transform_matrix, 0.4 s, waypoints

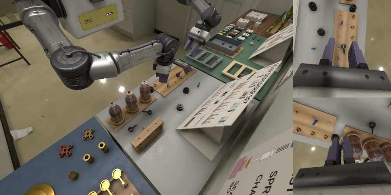R 492 44 159, 2 0 -100, 50 -87 1, 9. L 470 270 206, -5 -70 -71, -100 7 0, 32. Base. Camera 789 -329 608, -47 41 -78, 69 73 -3
right matrix: 0.866 0.501 0.017 0.492 0.501 -0.866 0.004 0.044 0.017 0.005 -1.000 0.159; gripper: 0.009
left matrix: -0.048 -0.998 -0.046 0.470 -0.706 0.066 -0.705 0.270 0.706 -0.001 -0.708 0.206; gripper: 0.032
base: 0.000 0.000 0.000

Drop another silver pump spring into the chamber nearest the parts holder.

right matrix: 0.866 0.501 0.008 0.442 0.501 -0.866 0.001 -0.014 0.008 0.003 -1.000 0.207; gripper: 0.007
left matrix: -0.047 -0.998 -0.046 0.470 -0.707 0.066 -0.704 0.270 0.706 -0.001 -0.708 0.206
